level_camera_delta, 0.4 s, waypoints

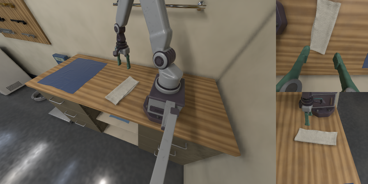R -99 344 585, -1 100 0, -83 0 56, 71. Camera 1426, 0 73 68, 100 0 0

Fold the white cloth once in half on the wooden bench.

done
